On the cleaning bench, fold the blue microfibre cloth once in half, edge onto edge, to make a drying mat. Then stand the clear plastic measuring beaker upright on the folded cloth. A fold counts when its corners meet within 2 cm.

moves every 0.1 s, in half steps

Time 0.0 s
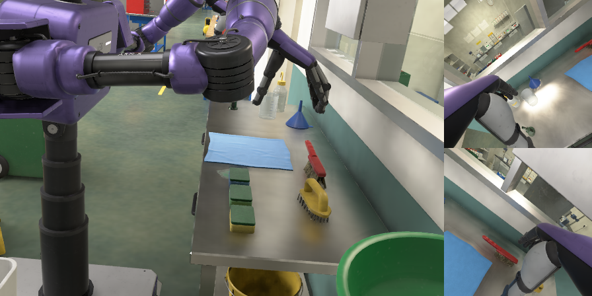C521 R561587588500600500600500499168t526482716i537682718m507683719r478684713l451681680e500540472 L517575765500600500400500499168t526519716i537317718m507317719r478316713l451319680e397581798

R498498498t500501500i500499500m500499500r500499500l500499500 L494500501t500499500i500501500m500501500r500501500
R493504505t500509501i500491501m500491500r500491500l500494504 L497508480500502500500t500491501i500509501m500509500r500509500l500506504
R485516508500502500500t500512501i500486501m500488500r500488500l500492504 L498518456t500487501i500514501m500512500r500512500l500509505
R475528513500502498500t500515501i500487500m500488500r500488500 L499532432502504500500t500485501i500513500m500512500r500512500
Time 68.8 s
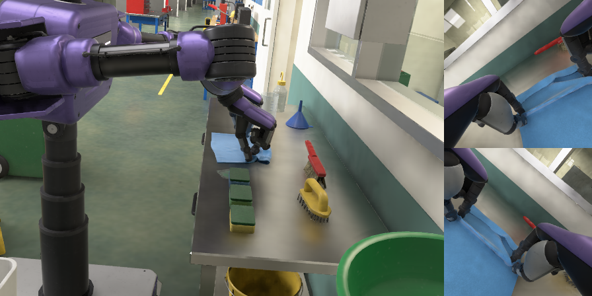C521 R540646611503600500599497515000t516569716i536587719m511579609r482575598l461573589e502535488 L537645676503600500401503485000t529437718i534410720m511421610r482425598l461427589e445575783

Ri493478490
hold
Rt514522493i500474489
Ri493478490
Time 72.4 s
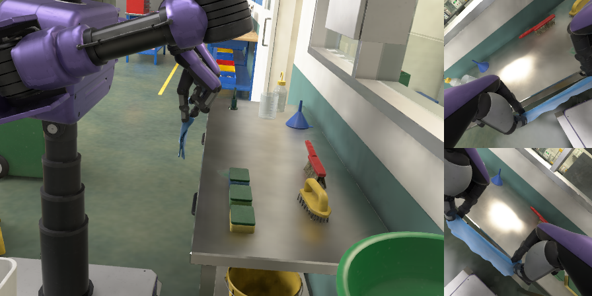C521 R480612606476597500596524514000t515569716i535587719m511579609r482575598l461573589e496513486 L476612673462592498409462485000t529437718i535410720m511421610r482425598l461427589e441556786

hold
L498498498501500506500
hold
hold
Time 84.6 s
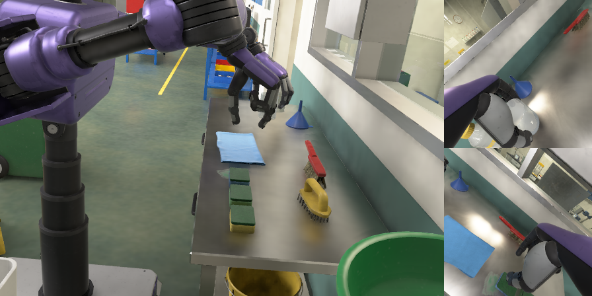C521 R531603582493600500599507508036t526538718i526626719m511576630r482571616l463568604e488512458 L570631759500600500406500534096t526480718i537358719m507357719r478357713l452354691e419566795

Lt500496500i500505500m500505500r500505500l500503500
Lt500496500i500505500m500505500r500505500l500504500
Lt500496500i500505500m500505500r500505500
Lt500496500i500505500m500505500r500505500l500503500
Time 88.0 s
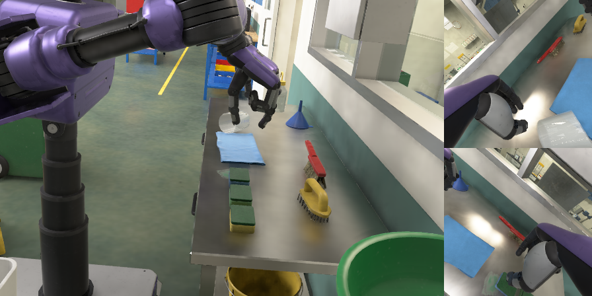C521 R531603582493600500599507508036t526538718i526626719m511576630r482571616l463568604e488512457 L550618704501600502406500533032t527447718i537390720m507387719r479388713l452385691e424563794

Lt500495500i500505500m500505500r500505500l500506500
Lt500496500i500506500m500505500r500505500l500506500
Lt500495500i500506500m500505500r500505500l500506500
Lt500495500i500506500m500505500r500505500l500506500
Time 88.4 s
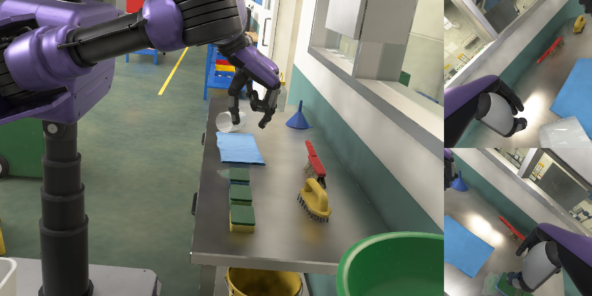C521 R531603582493600500599507508036t526538718i526626719m511576630r482571616l463568604e488512457 L550618704501600502406500533020t527441718i537397720m507393719r479395713l451393691e424563794

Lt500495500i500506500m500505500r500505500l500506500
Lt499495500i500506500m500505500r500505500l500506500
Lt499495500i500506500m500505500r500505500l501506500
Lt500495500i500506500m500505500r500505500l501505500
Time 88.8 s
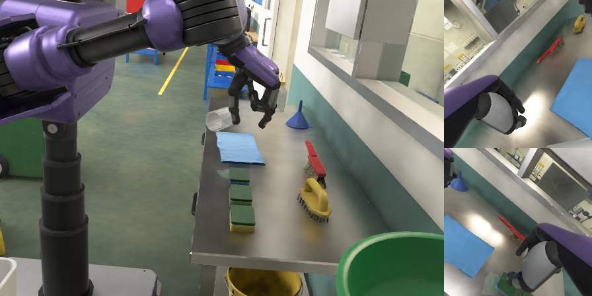C521 R531603582493600500599507508036t526538718i526626719m511576630r482571616l463568604e488512457 L550618704501600502406500533006t526435718i537405720m507400719r479401713l452401692e424563794

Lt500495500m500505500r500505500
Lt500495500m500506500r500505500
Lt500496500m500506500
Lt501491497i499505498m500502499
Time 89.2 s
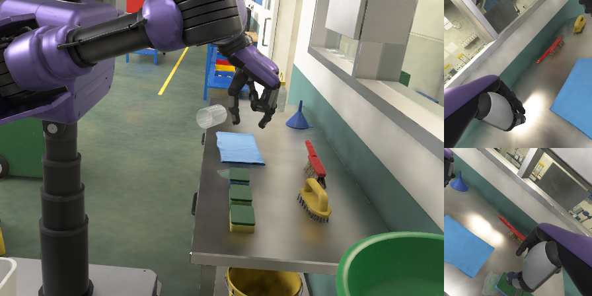C521 R531603582493600500599507508036t526538718i526626719m511576630r482571616l463568604e488512457 L550618704501600502406500533000t526430718i537408720m507407720r479407713l452404691e424563794

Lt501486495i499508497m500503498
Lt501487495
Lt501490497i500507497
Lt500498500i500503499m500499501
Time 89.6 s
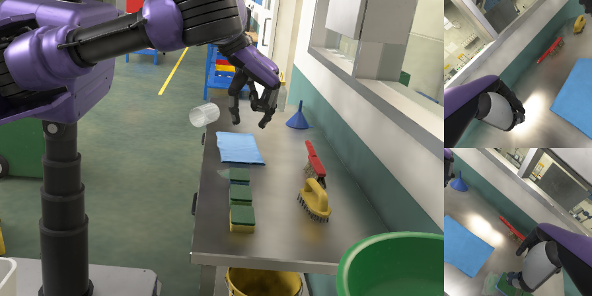C521 R531603582493600500599507508036t526538718i526626719m511576630r482571616l463568604e488512457 L550618704501600502406500533000t526426717i537408720m507410718r479408713l452404691e424563794

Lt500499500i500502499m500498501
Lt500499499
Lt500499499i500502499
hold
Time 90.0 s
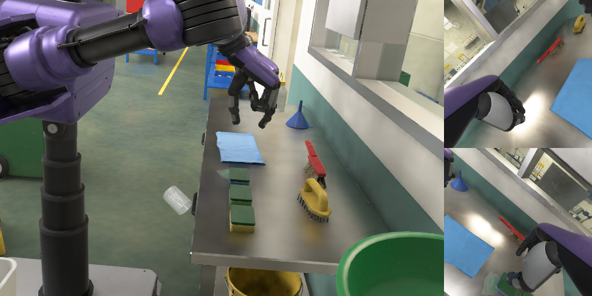C521 R531603582493600500599507508036t526538718i526626719m511576630r482571616l463568604e488512457 L550618704501600502406500533000t526428717i537408720m507408719r479408713l452404691e424563794

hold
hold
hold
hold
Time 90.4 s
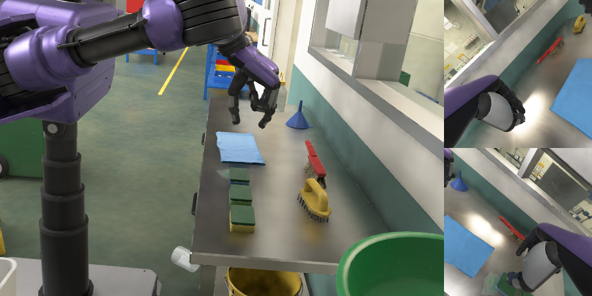C521 R531603582493600500599507508036t526538718i526626719m511576630r482571616l463568604e488512457 L550618704501600502406500533000t526428717i537408720m507408719r479408713l452404691e424563794

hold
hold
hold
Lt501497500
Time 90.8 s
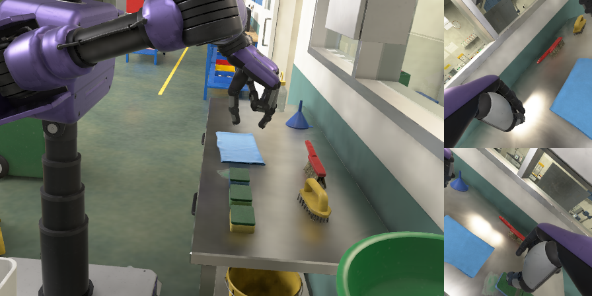C521 R531603582493600500599507508036t526538718i526626719m511576630r482571616l463568604e488512457 L550618704501600502406500533000t526428717i537408720m507408719r479408713l452404691e424563794

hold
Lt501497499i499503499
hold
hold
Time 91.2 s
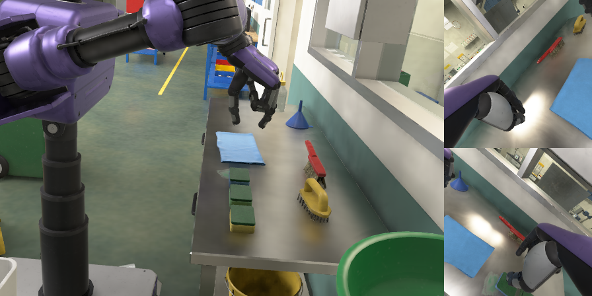C521 R531603582493600500599507508036t526538718i526626719m511576630r482571616l463568604e488512457 L550618704501600502406500533000t526428717i537408720m507408719r479408713l452404691e424563794

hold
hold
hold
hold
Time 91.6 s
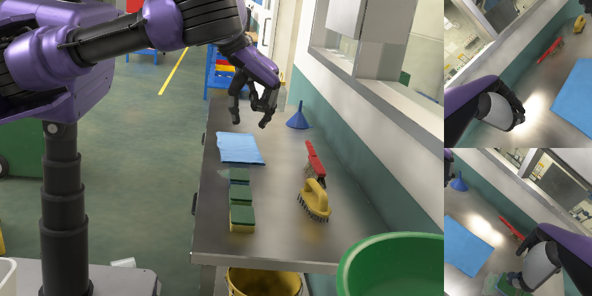C521 R531603582493600500599507508036t526538718i526626719m511576630r482571616l463568604e488512457 L550618704501600502406500533000t526428717i537408720m507408719r479408713l452404691e424563794

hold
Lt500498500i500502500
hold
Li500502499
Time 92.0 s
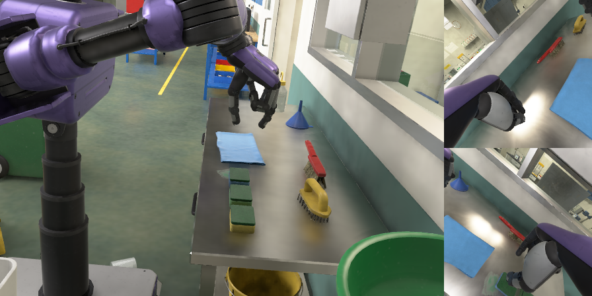C521 R531603582493600500599507508036t526538718i526626719m511576630r482571616l463568604e488512457 L550618704501600502406500533000t526428718i537408720m507408719r479408713l452404691e424563794

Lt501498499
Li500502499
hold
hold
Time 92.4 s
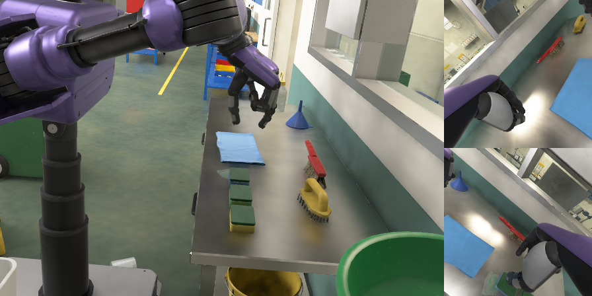C521 R531603582493600500599507508036t526538718i526626719m511576630r482571616l463568604e488512457 L550618704501600502406500533000t526428717i537408720m507408719r479408713l452404691e424563794

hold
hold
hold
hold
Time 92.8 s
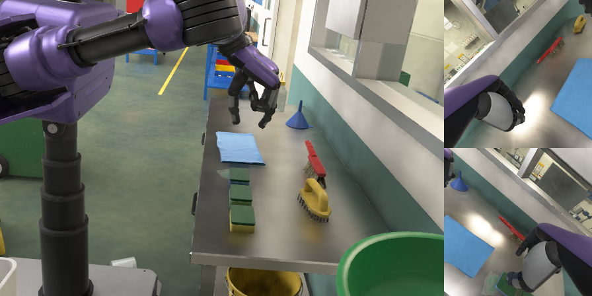C521 R531603582493600500599507508036t526538718i526626719m511576630r482571616l463568604e488512457 L550618704501600502406500533000t526428717i537408720m507408719r479408713l452404691e424563794

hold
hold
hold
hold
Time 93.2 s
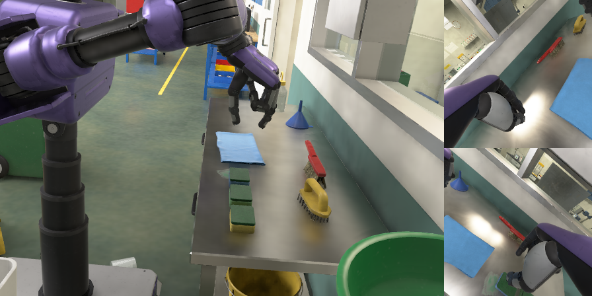C521 R531603582493600500599507508036t526538718i526626719m511576630r482571616l463568604e488512457 L550618704501600502406500533000t526428717i537408720m507408719r479408713l452404691e424563794

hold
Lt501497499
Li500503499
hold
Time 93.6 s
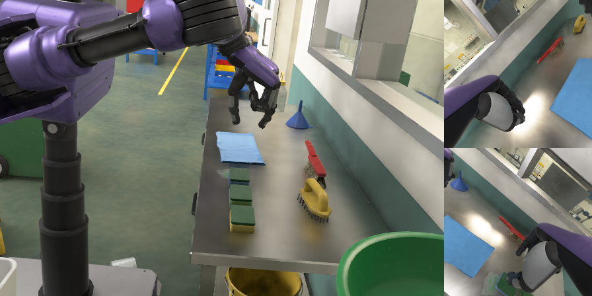C521 R531603582493600500599507508036t526538718i526626719m511576630r482571616l463568604e488512457 L550618704501600502406500533000t526428717i537408720m507408719r479408713l452404691e424563794

R496494499 L489496506500502500500t500501500i500499500m500497500r499497501l499497501
R496482497 L464496517500506500500t500524503i500483503m500483502r499485502l497480504
R493470493 L437494530500508502500t500549503i502453503m500451503r499453503l498458504
R493460489 L417494543500510502500t501554502i499437500m500448501r500438499l499445497
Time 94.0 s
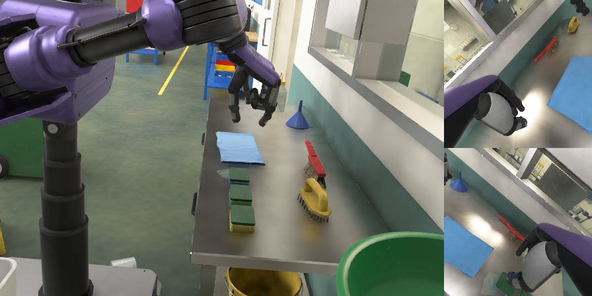C521 R531600581493600500599507508036t526538718i526626719m511576630r482571616l463568604e487511456 L544617707501600503407500537040t526452720i538387723m507385722r477387716l449380696e416562796

R492456487 L408494550501512504500t501541499i499456497l501464495
R494454485 L404494553501514506500t500525498i498480497m500482498l503480495
R492450485e491488491 L402494553501514508500t499512498i500495498m500488498l502491497
R492448485 L402494553501512510500t500503498i500498499
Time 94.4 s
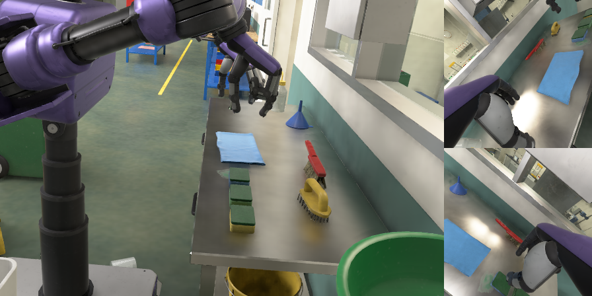C521 R530590578493600500599507508036t526538718i526626719m511576630r482571616l463568604e484507453 L524616718501600504412499547126t526496719i537342720m507344720r478341713l452342691e392557801

R492444485 L402494553501512510500
R492448483 L402496551501514510500
R494446483 L402500551501514510500e441492498
R494446483 L400504551502514512500e447496495
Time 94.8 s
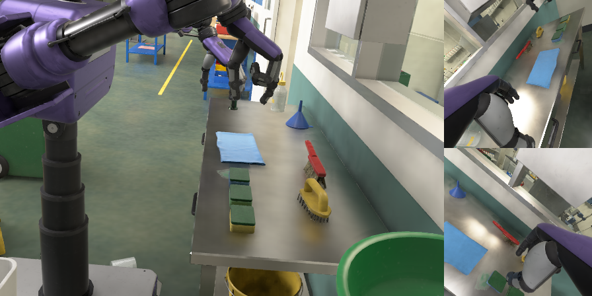C521 R529579574493600501599507508036t526538718i526626719m511576630r482571616l463568604e480503449 L503616728500600505417497556128t526495717i537341719m507340719r478340713l452339689e368551801

R492446485e491490495 L399510549502512512500e447496493
R494446485e491486495 L401518545501512510500e446494489
R492444485 L401522543503512510500e446492489
R492450483 L398530541501512510500e446488485
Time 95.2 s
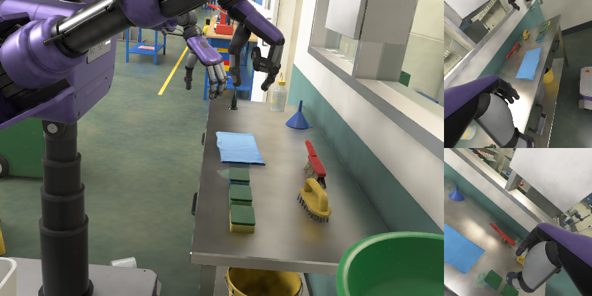C521 R528567570493600500599507508036t526538718i526626719m511576630r482571616l463568604e476498446 L482619738498600507424494564128t526495717i537341719m507340719r478340713l452339689e345548796

R494452485 L400536537501512508500e449494482
R494454485 L404542537501512506500
R492454487 L405548532501510506500
R493462489 L405558526501510508500
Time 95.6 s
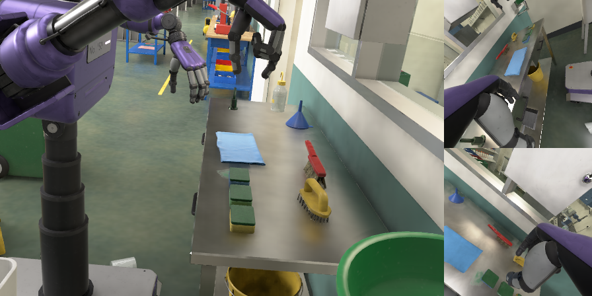C521 R527558567493600500599507508036t526538718i526626719m511576630r482571616l463568604e472495444 L462628744498600507430494571128t526495717i537341719m507340719r478340713l452339689e323547787

R497466490 L412564521501512508500e476496487
R497470490 L417572517501512508500e485500492
R495472493 L425580512499512508500e498498500
R493476495 L432586507497510508500e513496508
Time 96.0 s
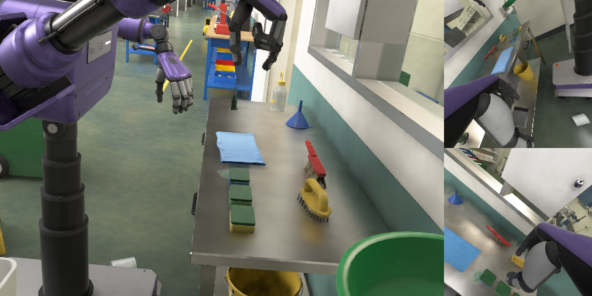C521 R527551565493600500599507508036t526538718i526626719m511576630r482571616l463568604e470493443 L445644748497600507437493577128t527495717i537341719m507340719r478340713l452339689e310547779

R496482497 L444590501495506511500e533498520
R498492498 L453594494494506513500e549500532
L462596489492506513500e566506542
L468598484491506511500e574512545
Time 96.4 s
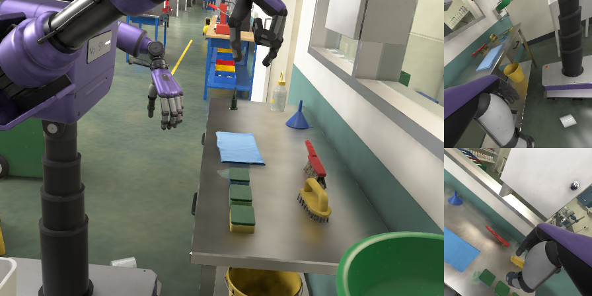C521 R527549564493600500599507508036t526538718i526626719m511576630r482571616l463568604e470492443 L434665746489599502442492581128t527495717i537341719m507340719r478340713l452339689e313548781

L474598483493504509500e578516544
R496498501 L475598481495504507500e580520542
L477596479495504507500e584524542
L479596479493504505500e584528540
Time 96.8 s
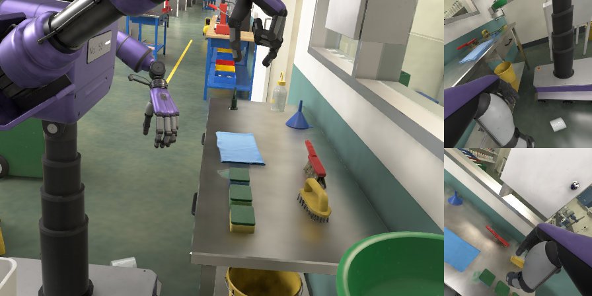C521 R526549564493600500599507508036t526538718i526626719m511576630r482571616l463568604e470492443 L429687741481598496446493584128t527495717i537341719m507340719r478340713l452339689e327551789

L479598480493504505500e592530539
L477598481493504505500e597534536
L479598477495504505500e603536533
L481596474495504505500e607536531
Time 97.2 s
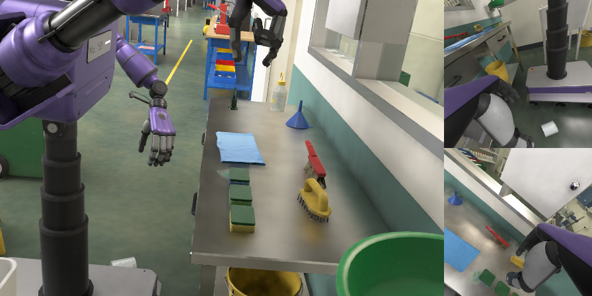C521 R526549564493600500599507508036t526538718i526626719m511576630r482571616l463568604e470492443 L424710736473596490449495586128t527495717i537341719m507340719r478340713l452339689e345557796

L480596472494504503500
L480592470494504501500
L480588468496504501500
L480580470498502498500
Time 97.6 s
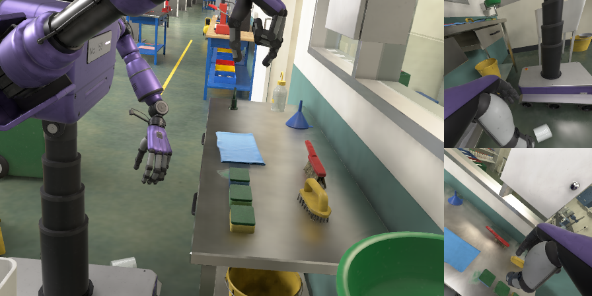C521 R526549564493600500599507508036t526538718i526626719m511576630r482571616l463568604e470492443 L419731729467593486453497588128t526495717i537341719m507340719r478340713l452339689e370564801

L482574472500500498500
L483556476500500498500
L488536481
L494524487
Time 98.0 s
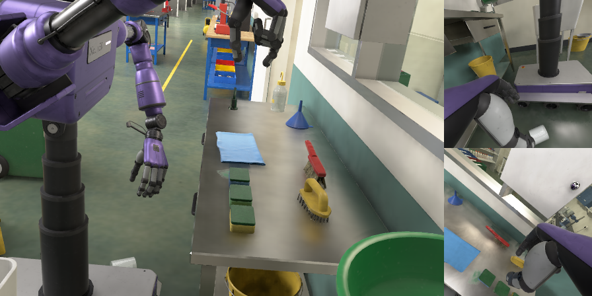C521 R527549564493600500599507508036t526538718i526626719m511576630r482571616l463568604e470492443 L415744724466593485454497589128t526495717i537341719m507340719r478340713l452339689e392569800

L496520486499500496500
L494522487
L494522487
L493522489500500500500
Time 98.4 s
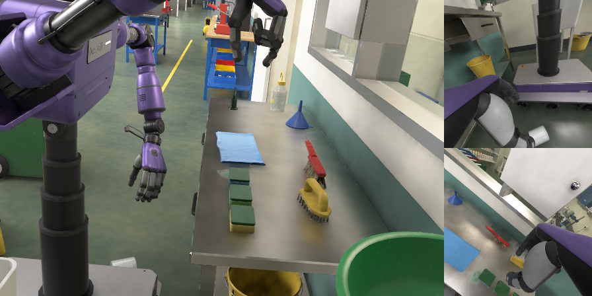C521 R527549564493600500599507508036t526538718i526626719m511576630r482571616l463568604e470492443 L414748722466593485454498589128t527495717i537341719m507340719r478340713l452339689e398572799

L494524489
L492526485498500500500
L490528483
L492528485
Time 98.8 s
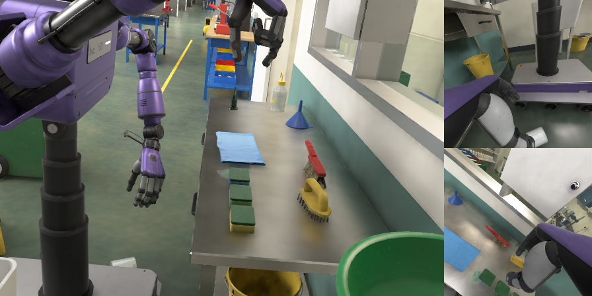C521 R526549564493600500599507508036t526538718i526626719m511576630r482571616l463568604e470492443 L412755718465592484454498589128t527495717i537341719m507340719r478340713l452339689e401579798

L492528485500500498500
L490526485
L490530483498500498500
L487540479498500500500
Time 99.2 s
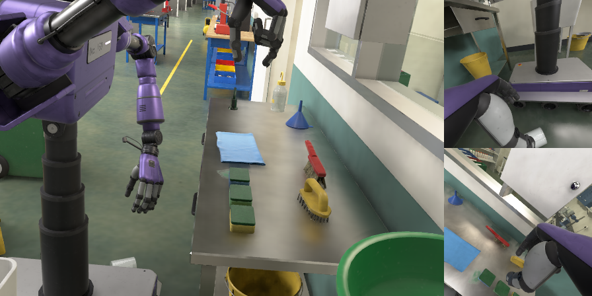C521 R526549564493600500599507508036t526538718i526626719m511576630r482571616l463568604e470492443 L411762715464592483455498589128t526495717i537341719m507340719r478340713l452339689e401586796

L485548474
L486548474500502500500
L487542477
L492526485500500498500e496534488
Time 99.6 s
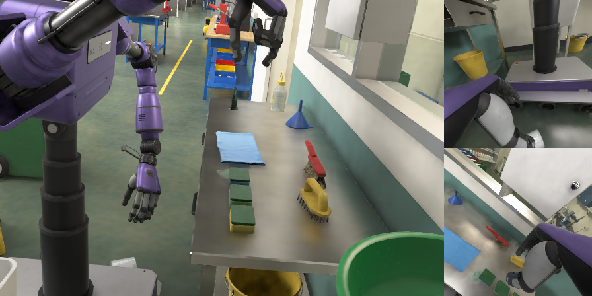C521 R526549564493600500599507508036t526538718i526626719m511576630r482571616l463568604e470492443 L408772709462591483456499590128t526495717i537341719m507340719r478340713l452339689e404597793

hold
hold
hold
hold
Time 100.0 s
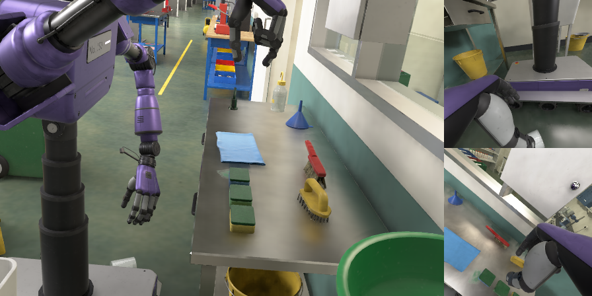C521 R526549564493600500599507508036t526538718i526626719m511576630r482571616l463568604e470492443 L407773708463591483456499590128t527495717i537341719m507340719r478340713l452339689e402598793

hold
Le496508499
hold
Le490510499
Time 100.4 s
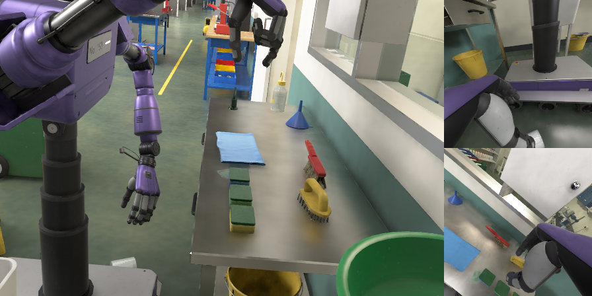C521 R526549564493600500599507508036t526538718i526626719m511576630r482571616l463568604e470492443 L407773708462591483456499590128t527495717i537341719m507340719r478340713l452339689e400599793

hold
Le488512498
hold
Le488512498
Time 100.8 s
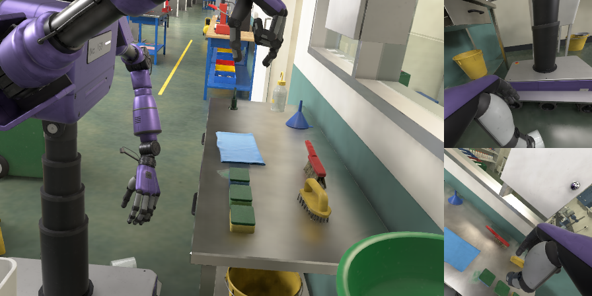C521 R526549564493600500599507508036t526538718i526626719m511576630r482571616l463568604e470492443 L407773709462591483456499590128t527495717i537341719m507340719r478340713l452339689e396600793

hold
Le486510498
hold
Le485512496
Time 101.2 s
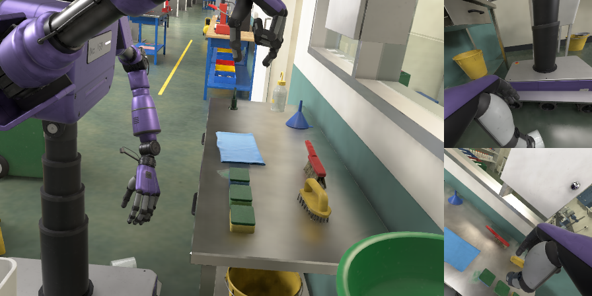C521 R526549564493600500599507508036t526538718i526626719m511576630r482571616l463568604e470492443 L407773709463591483456499590128t527495717i537341719m507340719r478340713l452339689e392601793

hold
Le485514496
hold
Le485514496
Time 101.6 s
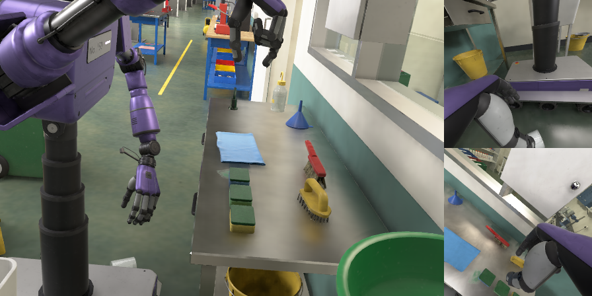C521 R526549564493600500599507508036t526538718i526626719m511576630r482571616l463568604e470492443 L407773708463591483456499590128t527495717i537341719m507340719r478340713l452339689e388602793

Le481514496
hold
Le487514496
Le481516494
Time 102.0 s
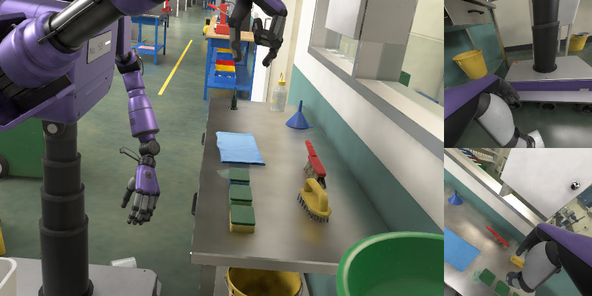C521 R526549564493600500599507508036t526538718i526626719m511576630r482571616l463568604e470492443 L408773708463591483456499590128t527495717i537341719m507340719r478340713l452339689e384603793

hold
hold
hold
hold
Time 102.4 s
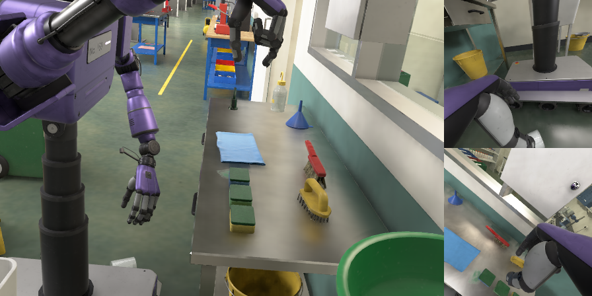C521 R526549564493600500599507508036t526538718i526626719m511576630r482571616l463568604e470492443 L407773709463591483456499590128t527495717i537341719m507340719r478340713l452339689e382604793

hold
R496500501 L498500500
R498508500e527538507 L498508500e491522495
R498518500e539566509 L496518501e481536494
